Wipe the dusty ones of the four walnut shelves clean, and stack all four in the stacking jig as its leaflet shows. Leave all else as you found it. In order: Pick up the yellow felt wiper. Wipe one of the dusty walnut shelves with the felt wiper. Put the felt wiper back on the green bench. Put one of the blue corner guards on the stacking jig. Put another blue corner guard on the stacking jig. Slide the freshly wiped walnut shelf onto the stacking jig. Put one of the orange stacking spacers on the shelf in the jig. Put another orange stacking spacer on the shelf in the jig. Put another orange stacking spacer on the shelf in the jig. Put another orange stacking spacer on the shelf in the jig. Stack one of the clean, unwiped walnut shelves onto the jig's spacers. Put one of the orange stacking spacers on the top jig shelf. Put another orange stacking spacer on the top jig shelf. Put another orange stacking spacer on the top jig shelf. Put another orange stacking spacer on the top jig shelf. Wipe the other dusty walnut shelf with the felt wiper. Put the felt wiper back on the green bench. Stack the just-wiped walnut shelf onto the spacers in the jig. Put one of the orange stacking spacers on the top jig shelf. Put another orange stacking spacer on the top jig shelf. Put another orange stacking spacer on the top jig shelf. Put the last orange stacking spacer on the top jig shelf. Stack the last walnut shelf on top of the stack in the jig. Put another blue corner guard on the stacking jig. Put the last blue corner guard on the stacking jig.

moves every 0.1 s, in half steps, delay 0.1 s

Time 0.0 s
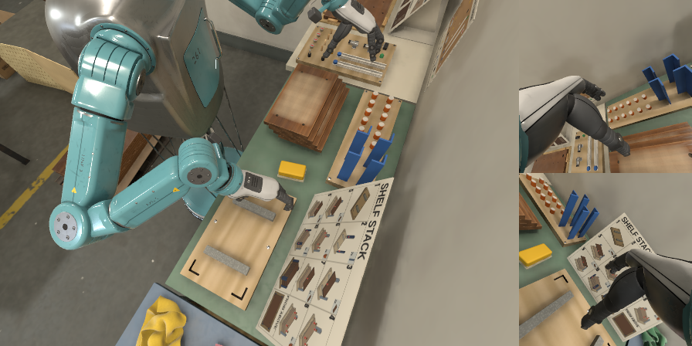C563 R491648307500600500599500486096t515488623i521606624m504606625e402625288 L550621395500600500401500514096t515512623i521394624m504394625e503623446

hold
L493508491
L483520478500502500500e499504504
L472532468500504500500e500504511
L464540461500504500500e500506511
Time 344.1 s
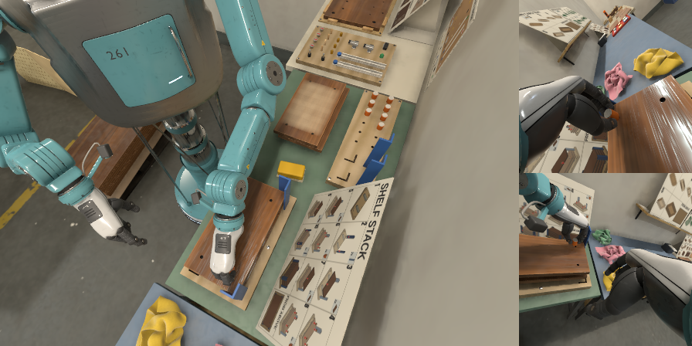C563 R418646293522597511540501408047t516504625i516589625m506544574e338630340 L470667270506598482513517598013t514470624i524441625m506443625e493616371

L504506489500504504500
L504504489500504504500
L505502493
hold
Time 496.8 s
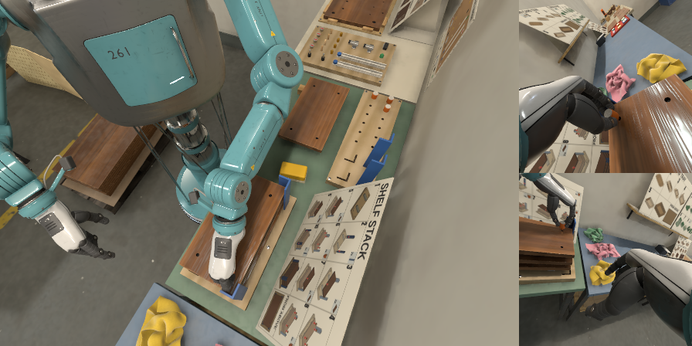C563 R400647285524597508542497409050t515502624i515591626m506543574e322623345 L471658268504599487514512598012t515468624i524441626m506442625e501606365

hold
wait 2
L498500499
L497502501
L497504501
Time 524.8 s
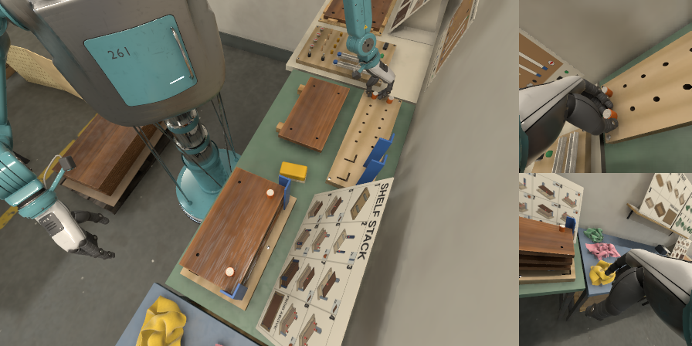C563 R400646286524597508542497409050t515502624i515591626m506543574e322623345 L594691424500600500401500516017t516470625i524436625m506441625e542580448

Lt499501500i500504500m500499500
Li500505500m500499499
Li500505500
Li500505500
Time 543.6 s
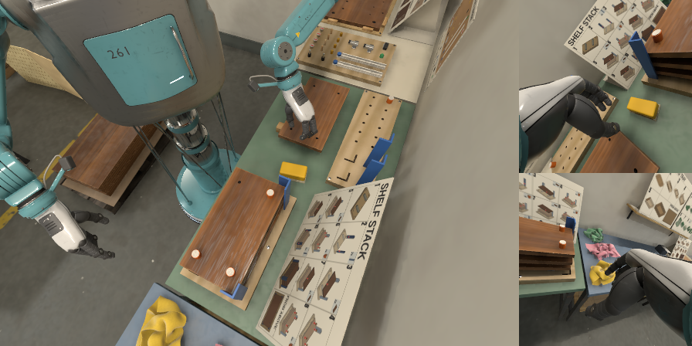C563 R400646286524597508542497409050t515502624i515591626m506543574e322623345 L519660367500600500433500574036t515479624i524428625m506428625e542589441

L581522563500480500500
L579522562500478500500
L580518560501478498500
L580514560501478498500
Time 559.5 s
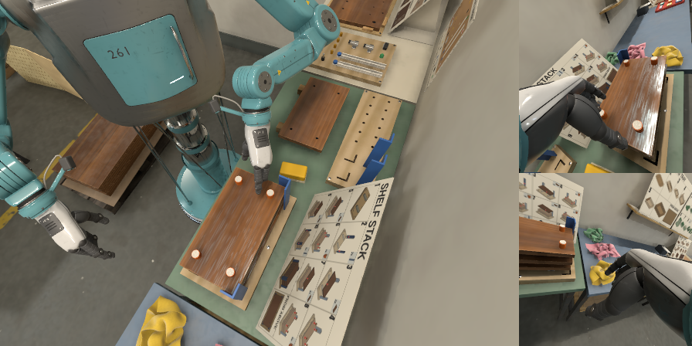C563 R400646286524597508542497409050t515502624i515591626m506543574e322623345 L484648325478597491462500593065t515508624i517400625m505457583e529615411

Lm501500494
hold
hold
B499501502
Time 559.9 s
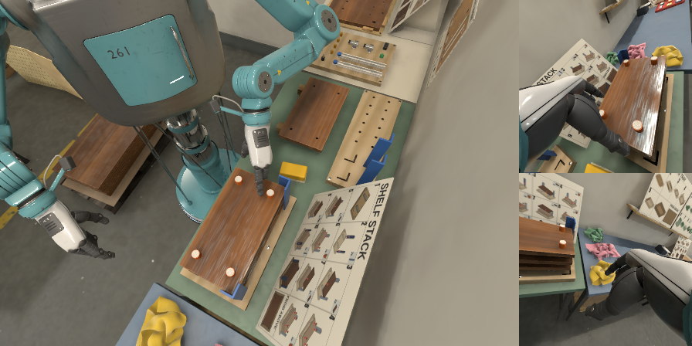C563 R400646286524597508542497409050t515502624i515591626m506543574e322623345 L484648325478597491462500593072t515512623i516395624m506456574e529615411

B497504510
B494509521
B490515533
B486519544
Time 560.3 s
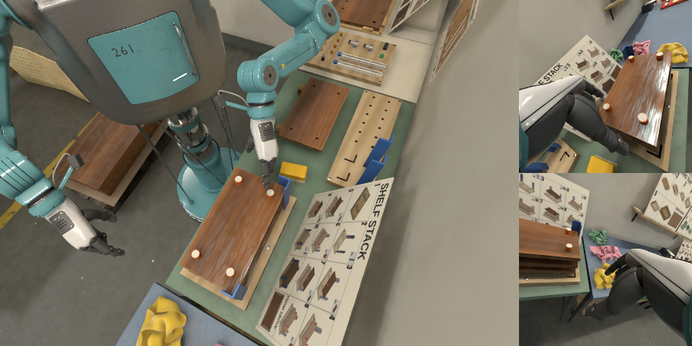C563 R410647288523597509547497412050t515502624i515591626m506543574e329623343 L492648333478597490456500590072t515512623i516395624m506456574e531615422

B483523553
B481526560
B479528567
B477530572
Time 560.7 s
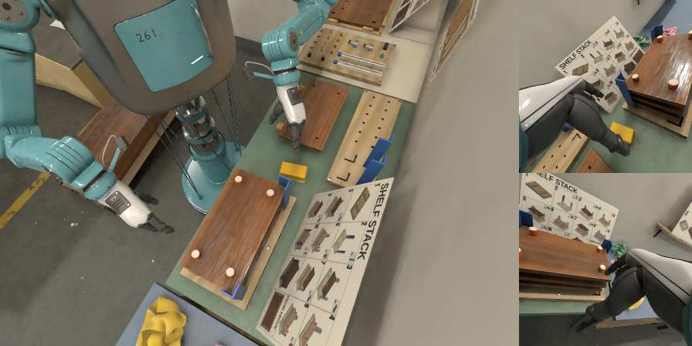C563 R439647302521597513563497422050t515502624i515591626m506543574e349623341 L511648361480597486441500581072t515512623i516395624m506456574e534615456

L499500502 B476531574
B476532575
B477531574
B478530571
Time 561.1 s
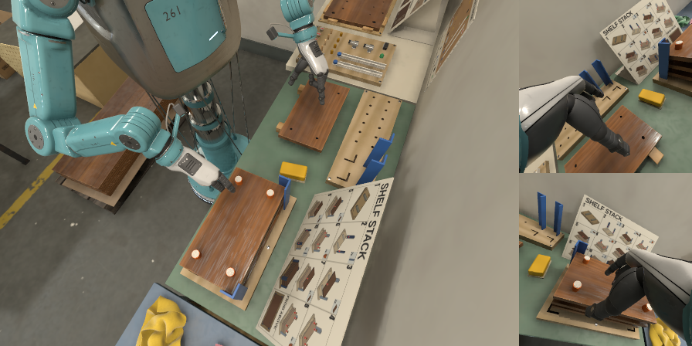C563 R471646327517597518579497439050t515502624i515591626m506543574e375623344 L528648401484597482424500565072t515512623i516395624m506456574e528615498

B479528566
B481525560
B483522552
B487518543
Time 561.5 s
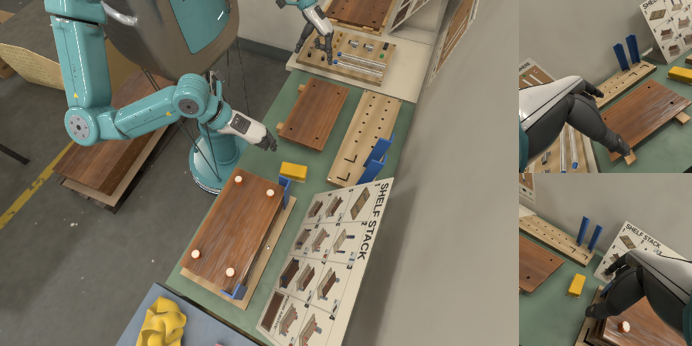C563 R492646352514597520589497455050t515502624i515591626m506543574e395623350 L534648436488597479413500549072t515512623i515395624m506456574e516615531

B490514532
B494509521
B497504510
hold
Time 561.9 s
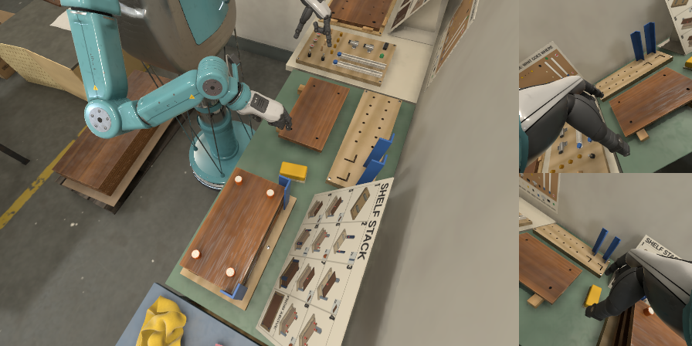C563 R499646363512597521592497461050t515502624i515591626m506543574e402623354 L534648449489597478410500543072t515512623i515395624m506456574e510615542

hold
hold
hold
R507512503t500501500 L508512501t500494501i500501500
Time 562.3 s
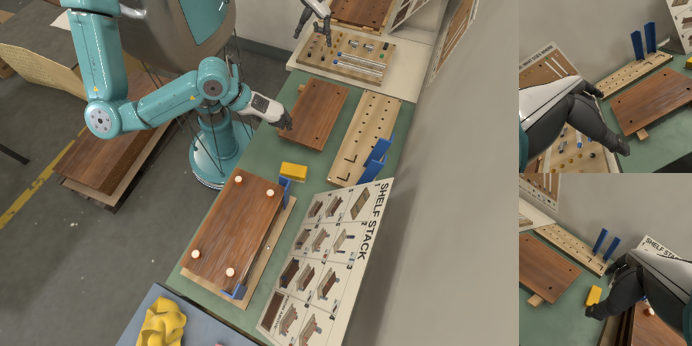C563 R499646362512597521592497461050t515502624i515591626m506543574e401623353 L534648448489597478410500543072t515512623i515395624m506456574e510615542

R515528506500502500500i500501500 L515524499t500488502i499506502
R521540508m500500499 L524534498t500485501i499511501
R524546509501504503500m501500500 L532542499500502500500t500494500i500514501
R526550510t500501500m500500499 L536546501t500497500
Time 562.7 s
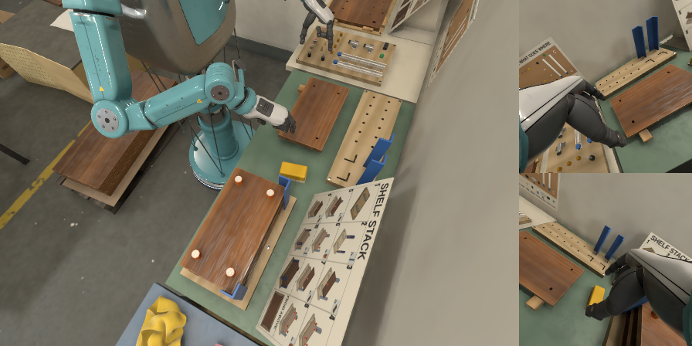C563 R503654364512597522591498460049t516503624i515591626m506543574e404626357 L539655448489597479410499543052t515498625i515407626m506456574e509616542

R527554513500504500500 L537548499t500498500
R527554514500504500500m500500499 L537550499498500499500t500496500i500499500
R528552515 L535550498498502499500i500499500m500500499
R526552516501504503500 L536550501t500499500i500502500m499500500
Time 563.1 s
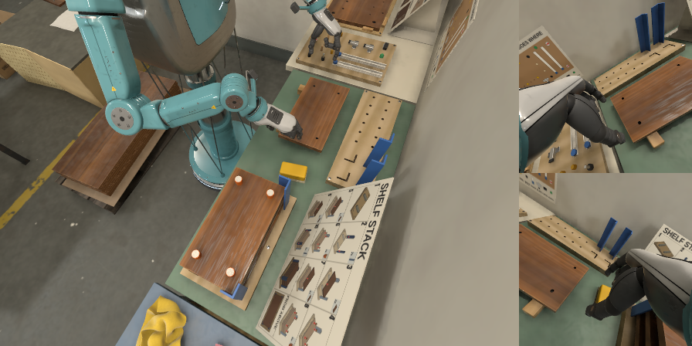C563 R509665367512597522591499458049t516504624i515591626m506543573e409630363 L547666448489597478410499544048t515496624i515410625m506456574e508617540

R524552516 L536552501m500500499
R525554514500504500500 L530552501i500501500m500500501
R522556510 L524550498i500499500
R515556510500502500500 L513552499
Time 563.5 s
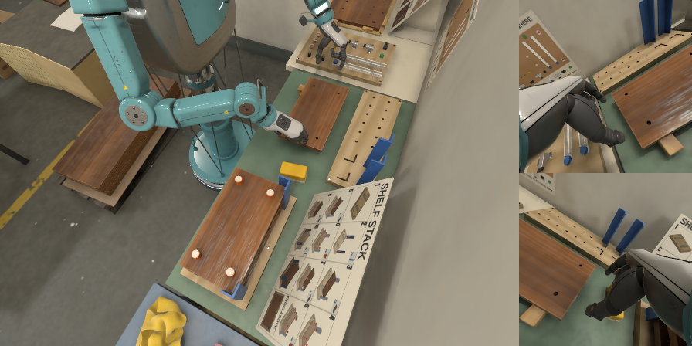C563 R514677370511597522589500455049t516504624i515591626m506543573e414633368 L553677448489597478411500545047t515496624i515411625m506456574e508619536

R511556511 L503554497
R505552508 L498552495
R502546507m500500499 L498546495
R503536503 L498536495
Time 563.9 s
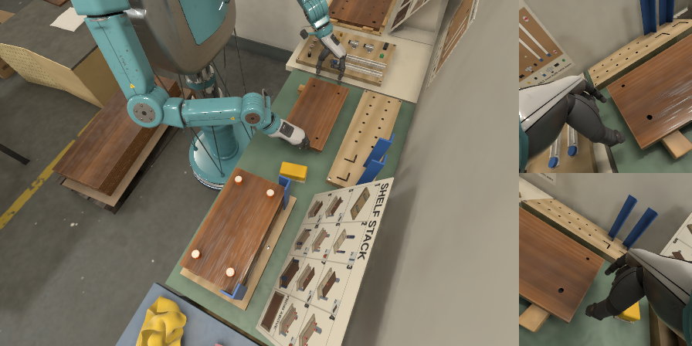C563 R516688371511597522589500455049t516504624i515591626m506543573e416635372 L554688447489597478411500545047t515496624i515411625m506456575e506623532

R503526503 L499526497e501502492
R502512501 L500514500e503498497
L502504501e502498501
hold
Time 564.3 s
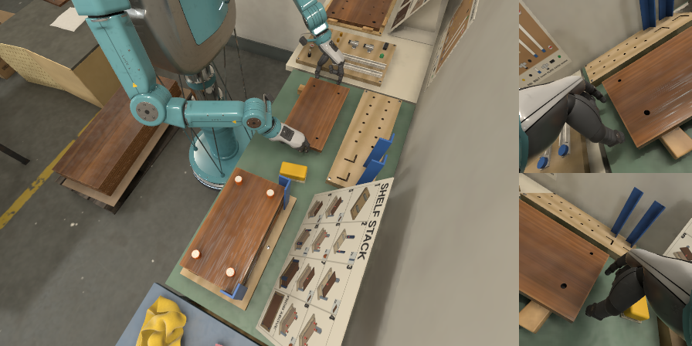C563 R516692372511597522589500455049t516504624i515591626m506543572e417635373 L554691447489597478410500545047t515496624i515411625m506456575e506623531

L500500500500502500500
hold
hold
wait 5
R501500503 L500504494
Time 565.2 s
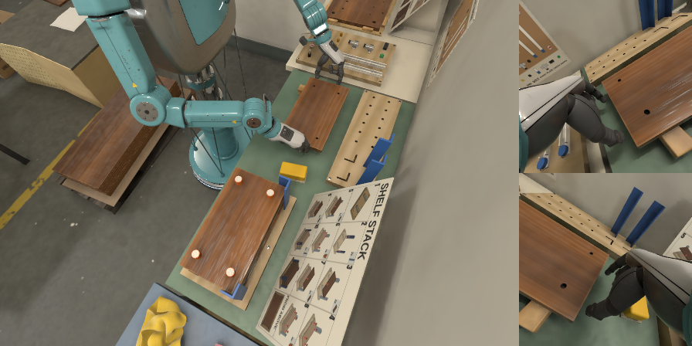C563 R516692372511597522589500455049t516504624i515591626m506543572e417635373 L554691447489597478411500545047t515496624i515411625m506456575e506623531

R503502508 L501506487
R505502510 L500504489
R505500508 L498500493
hold
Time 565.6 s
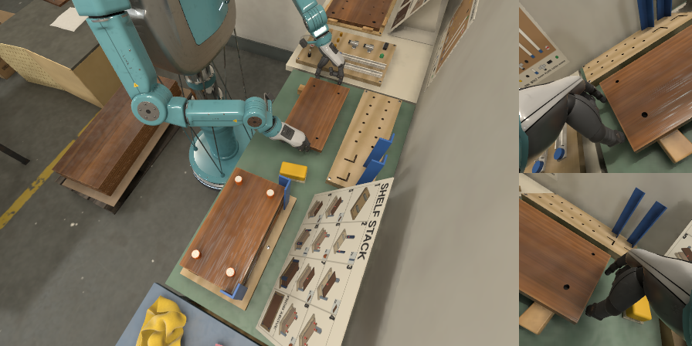C563 R517692373511597522589500455049t516504624i515591626m506543572e417636374 L554692445489597478411500545047t515496624i515411625m506456575e506624529

hold
hold
R501500503 L500500496
R503500508 L497500492
R507500511 L495500490
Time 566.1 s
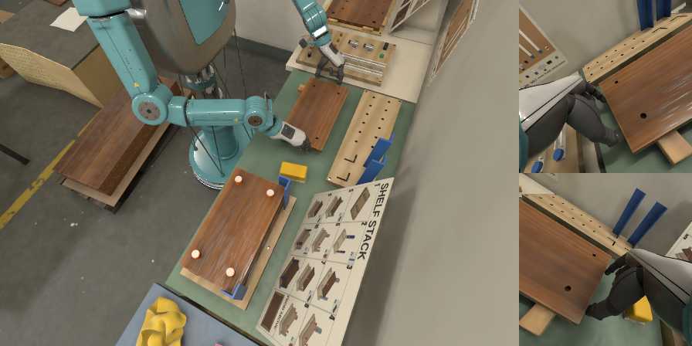C563 R517692374511597522589500455049t515504624i515591626m506543572e418636375 L553692444489597478411500545047t515496624i515411625m506456575e506624528

R508500514 L492500486
R508500514 L493500485
R506500513 Lt503500500
L494500487
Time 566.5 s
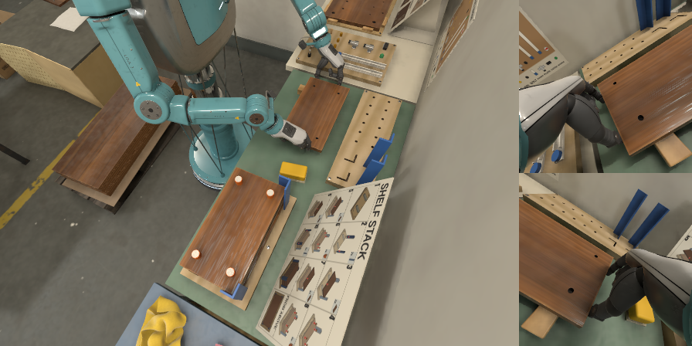C563 R518692375511597521589500454049t512504624i513591626m506543572e419636376 L553692443489597479411500545048t512496624i513411625m506456575e506625527

R506500513 L492500486i503500500
Lt505499500
R508500514 L490500486
Lt506499501i504499501
hold
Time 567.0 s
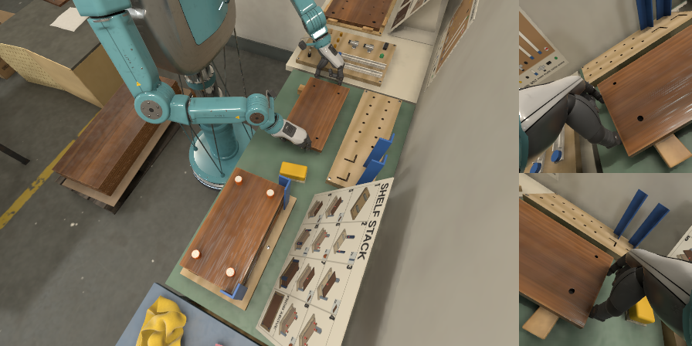C563 R518692375511597521589500454049t510503624i512591625m506543572e419636376 L553692443490597479410500545048t512496624i513411625m506456575e505625527

R506500513 Lt507499501
Li505500500
Lt505500500i503501500m500500499
L491498484t504500500i502501500
R505498515 Lt503499500m500500498
R507496515 L491496484
R507494515 L491492484
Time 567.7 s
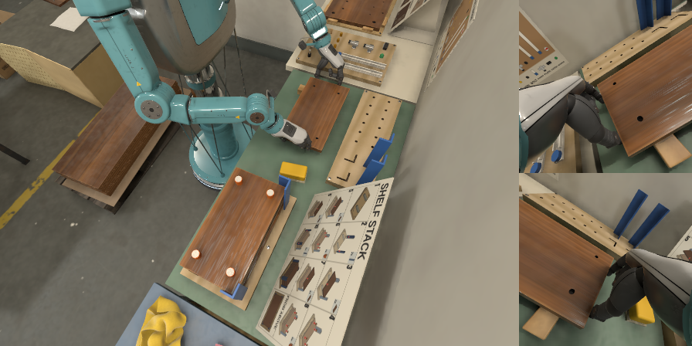C563 R518692375511597521589500454049t510504624i512592625m506543572e419636376 L553692443489597479410500544048t511496624i512411625m506456573e505625527

R507490515 L491490484
R507486515 L491486484
R507486515 L491484484
R507484515 L491482484
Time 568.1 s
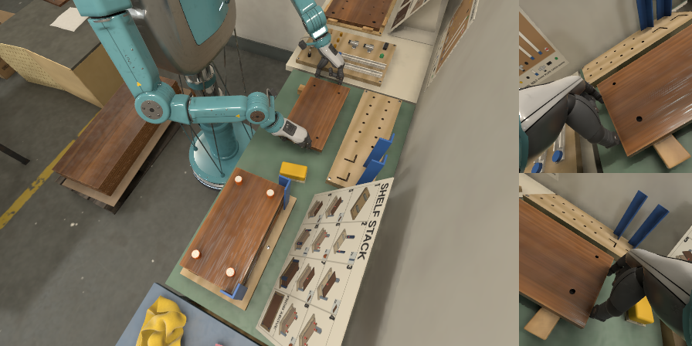C563 R518690375510597521589500454049t510504624i512592625m506543572e419636376 L553691443489597480410499544047t510495624i512411625m506456573e506624528

R507484515 L491484484
R507488515 L489486483m500500501
R507492515
hold
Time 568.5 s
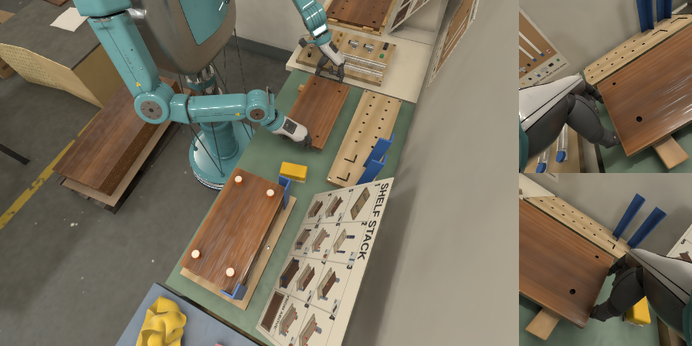C563 R518689375510597521589500454049t509504624i512592625m506543572e418636376 L553689443489597480410499544047t510495624i512410625m506456573e506624528

L491494484
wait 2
R504490517 L489490485
R501482520 L483482487
R494472521 L478472491
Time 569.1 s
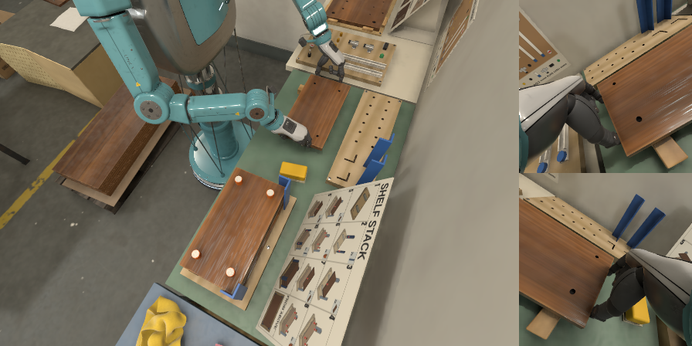C563 R517687376510597521589500454049t509504624i512592625m506543572e418636376 L552688443490597480410500544047t509495624i512410625m506456573e506624529

R489464524 L472464494
R486460525 L468458494
R484458526 L468458494
R484458526 L470458495
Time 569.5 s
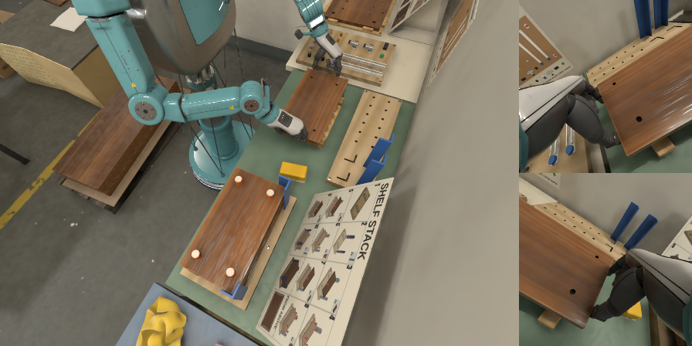C563 R513680377511597521589500454049t509504624i512592625m506543572e414636375 L548680445490597480410500544047t509495624i512410625m506456573e505623534

R486458527 L469458497
R484460524 L469458497
R484458524 L469458497
R484458524 L469458497
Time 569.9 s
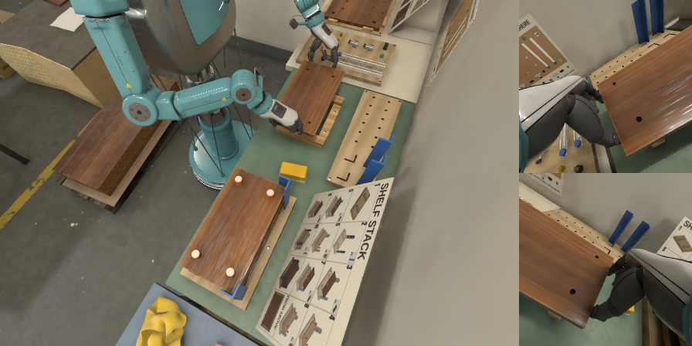C563 R509672380511597521589500454049t509504624i512592625m506543572e410636374 L544673447490597479410500544047t509495624i512410625m506456573e505621538

R484460526 L469458497
R482460525 L469458497
R483458523 L469458497
R483458523 L468460499
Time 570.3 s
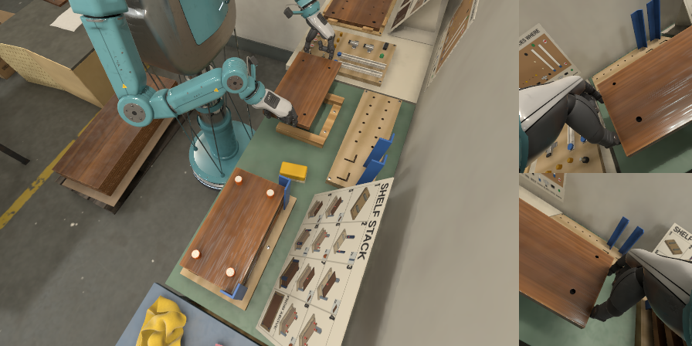C563 R504664382511597521589500453049t509504624i512592625m506543572e407636374 L540665449490597479410500544047t509495624i512410625m506456573e505619542

R484460526 L466462500495502502500
R484462524 L468464499
R485464522 L471464498
R488470521 L476466495497504501500
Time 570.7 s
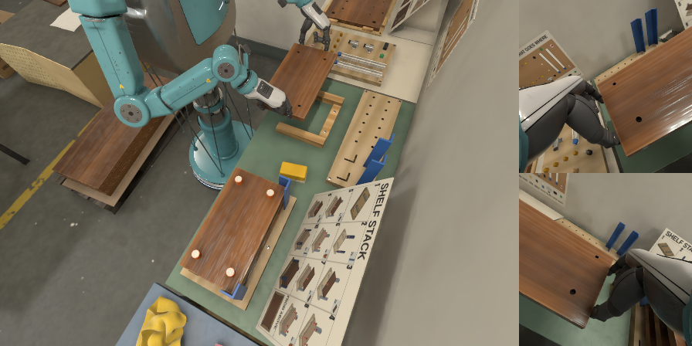C563 R500657384511597521589500453049t509504624i512592625m506543572e406636373 L535658452490597478410500543047t509495624i512410625m506456573e505617545

R493476519 L479474494
R498482516 L484482492
hold
hold
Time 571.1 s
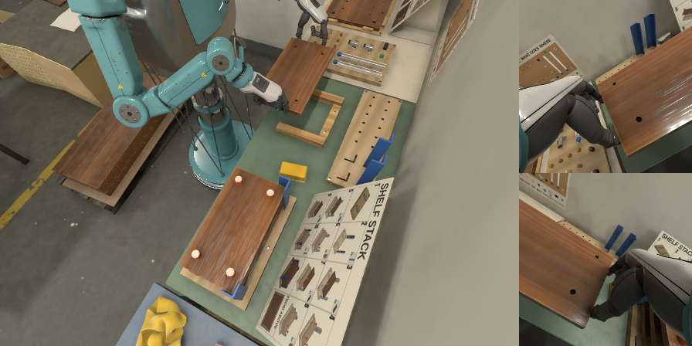C563 R499654385511597521589500453049t509504624i512592625m506543572e405635373 L533655452490597479410500543047t509495624i512410625m506456573e505617546

hold
B500498500
B500492500
B500484500
L489494485 B500476500
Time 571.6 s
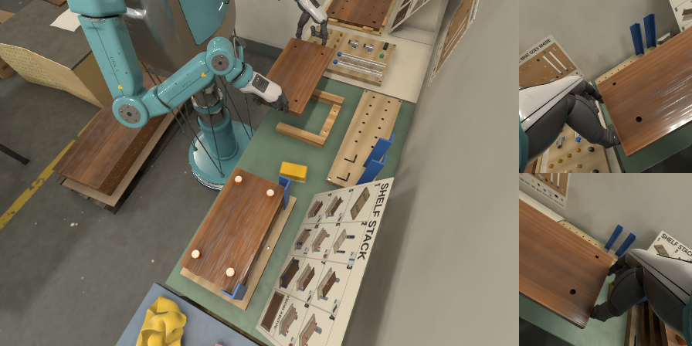C563 R498654383511597521589500454049t509504624i512592625m506543572e404635370 L533655451490597479410500543047t509495624i512410625m506456573e504617543

B499468500
R502496511 B499460500
B499454500
B500449500
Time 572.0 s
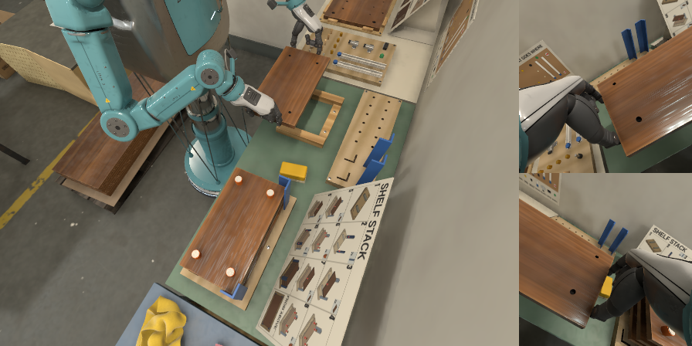C563 R491654370511597521589500454049t509504624i512592625m506543572e396635354 L525654437490597479410500543047t509495624i512410625m506456573e496616528

B500444501
R504498512 B499439501
B499435500
B499433500
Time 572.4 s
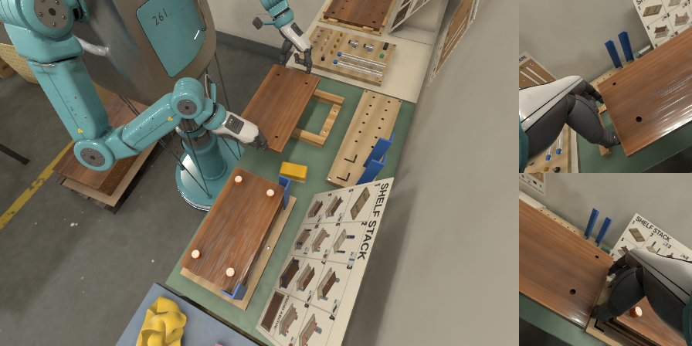C563 R479654346511597521589500454049t509504624i512592625m506543572e384635330 L514654414490597479410500543047t509495624i512410625m506456573e484617504

B499432501
B499432501
B499432500
B499433500
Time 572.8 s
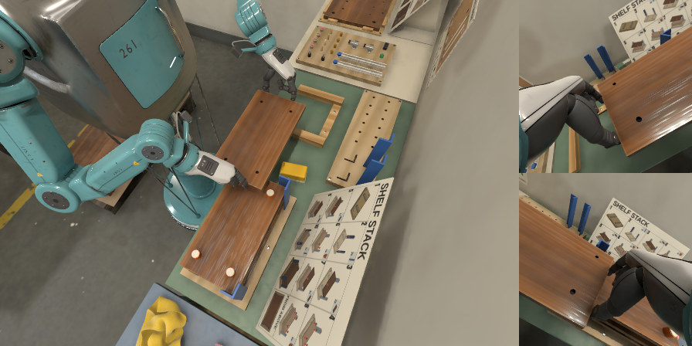C563 R466654319511597521589500454049t509504624i512592625m506543572e371635303 L500654386490597479410500543047t509495624i512410625m506456573e470617476

B499436501
B499440501
B499444500
B500449500
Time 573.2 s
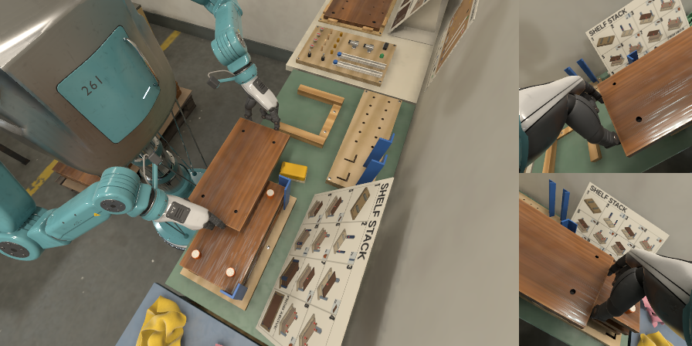C563 R453654293511597521589500454049t509504624i512592625m506543572e359635278 L488654361490597479410500543047t509495624i512410625m506456573e458617452

B500455500
B499462500
B499469500
B500477501
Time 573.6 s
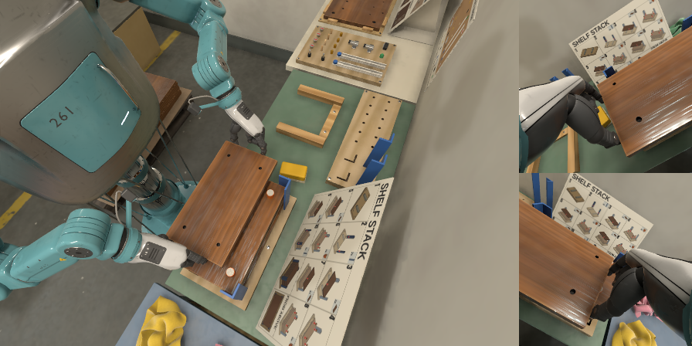C563 R446654277511597521589500454049t509504624i512592625m506543572e353635265 L480654345490597479410500543047t509495624i512410625m506456573e452617439

B500485501
B500493500
hold
hold
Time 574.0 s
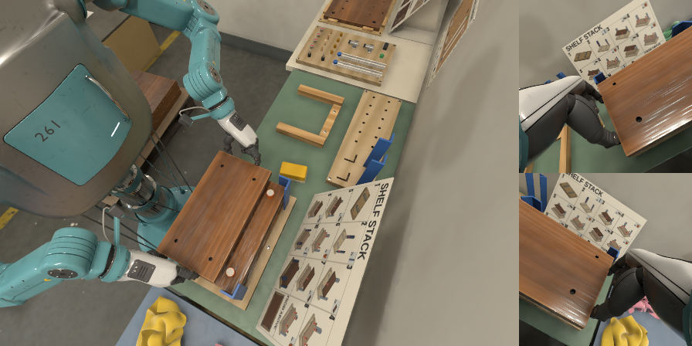C563 R443654271511597521589500454049t509504624i512592625m506543572e349635258 L477654339490597479410500543047t509495624i512410625m506456573e448617432

hold
hold
hold
R506498513 L492498486
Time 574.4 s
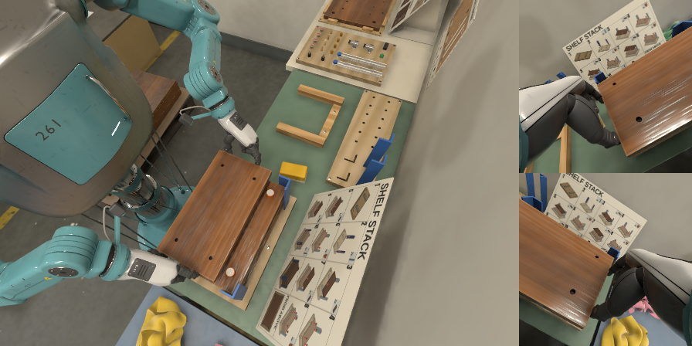C563 R443654271511597521589500454049t509504624i512592625m506543572e350635259 L477654339490597479410500543047t509495624i512410625m506456573e448617433

R509500510 L495500485
R512500507 L498500482
R513502505 L500502478
R514504503 L500502478
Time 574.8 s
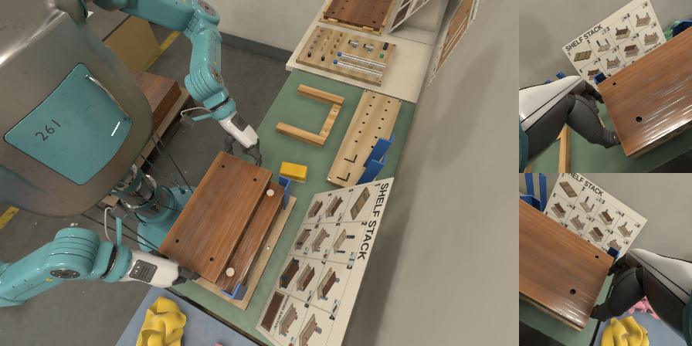C563 R444655271511597521589500454049t509504624i512592625m506543572e350635258 L478655338490597479410500543047t509495624i512410625m506456573e449617431

R514504503 L500502478
R512500507 L499502480
R510500508 L496500481
hold
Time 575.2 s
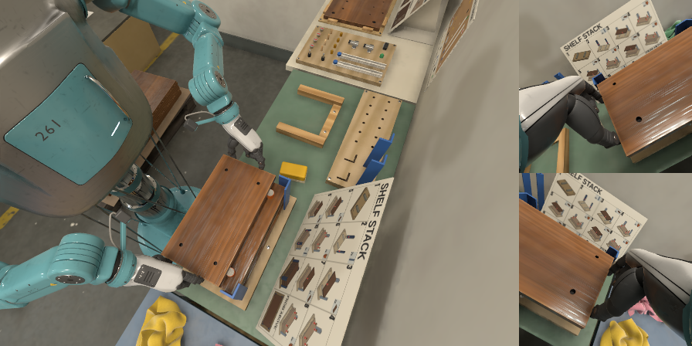C563 R445656269511597521589500454049t509504624i512592625m506543572e351635258 L480656336490597479410500543047t509495624i512410625m506456573e449618429

hold
R506496513
R508496512 L495496485
R511498511 L497498484
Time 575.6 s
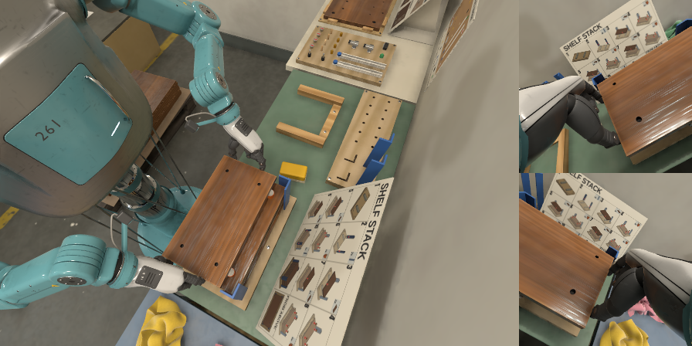C563 R446656268510597521589500454049t509504624i512592625m506543572e352635258 L480657336490597479410500543047t509495624i512410625m506456573e449618429

R516498508 L503498482497504503500
R521498506 L506498479
R524496505503496499500 L509498478
R524496505 L509498478
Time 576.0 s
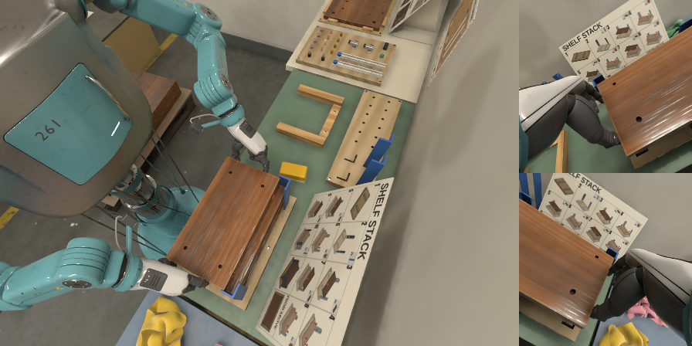C563 R449657267510597521589501454049t509504624i512592625m506543572e354635257 L483657334489597479410499543047t509495624i512410625m506456573e450618427

R521498506 L506496479
R521498508 L505496481
R518498509 L503496482
R515496510 L501496481
